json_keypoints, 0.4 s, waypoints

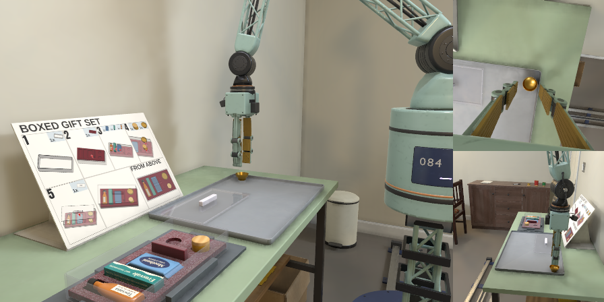R 232 -614 87, 1 1 -100, -100 -1 -1, 64. Base. Camera 1323 -53 328, -85 -49 -17, -50 87 -1
{"arm": {"points": [230.2, -615.0, 207.3, 273.8, -614.1, 87.9, 190.2, -614.8, 86.7]}, "base": [0.0, 0.0, 0.000]}

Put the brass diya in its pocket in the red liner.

{"arm": {"points": [227.0, -617.0, 165.2, 269.1, -616.4, 45.3, 185.5, -617.7, 45.1]}, "base": [0.1, 0.0, 0.000]}
